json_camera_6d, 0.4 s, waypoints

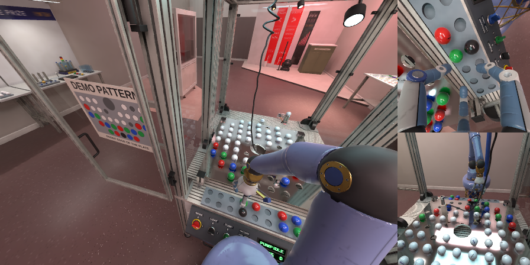R 219 316 661, 0 76 64, -99 11 -13, 54, tips 0 -35 146, 31 17 146, -31 18 146. Base. Head 20 39. Camera 778, 0 -78 -63
{"arm": {"position": [0.219, 0.316, 0.661], "rotation": [0.171, 0.634, -0.754, -0.985, 0.111, -0.130], "gripper": 0.054, "thumb": [0.000, -0.035, 0.146], "index": [0.031, 0.017, 0.146], "middle": [-0.031, 0.018, 0.146]}, "base": [0.000, 0.000, 0.000], "head": [0.351, 0.680]}

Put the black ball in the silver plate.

{"arm": {"position": [0.226, 0.380, 0.659], "rotation": [0.171, 0.626, -0.761, -0.985, 0.109, -0.132], "gripper": 0.055, "thumb": [0.000, -0.034, 0.146], "index": [0.031, 0.017, 0.146], "middle": [-0.031, 0.018, 0.146]}, "base": [0.000, 0.000, 0.000], "head": [0.349, 0.682]}
